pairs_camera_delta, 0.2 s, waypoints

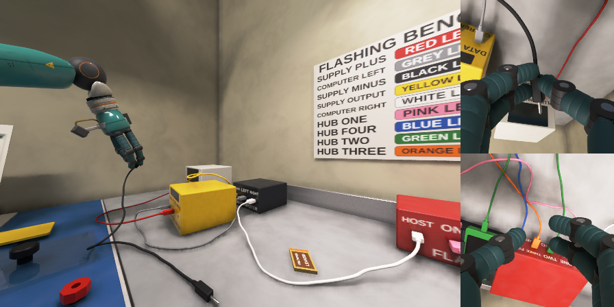R 361 -26 78, 0 100 0, -92 0 40, 21, tips 0 -19 146, 12 19 147, -12 19 147. L -282 25 445, 24 90 35, -83 0 56, 1, tips 0 9 144, 12 -7 146, -12 -11 147. Base. Head 36 0. Camera 187, 0 -100 0

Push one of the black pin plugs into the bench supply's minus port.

R: position x=+0 y=+0 z=+0 grip=+1 thumb thumb_x=+0 thumb_y=+0 thumb_z=+0 index index_x=+0 index_y=+0 index_z=+0 middle middle_x=+0 middle_y=+0 middle_z=+0 | L: position x=+10 y=+26 z=+22 rotation rx=-3.0 ry=+2.0 rz=+3.0 grip=-1 thumb thumb_x=+0 thumb_y=-13 thumb_z=-6 index index_x=+0 index_y=+9 index_z=-5 middle middle_x=+0 middle_y=+15 middle_z=-7 | base forward=+0 left=+0 turn_left=+0.0 | head pan=-0.1 tilt=+0.0
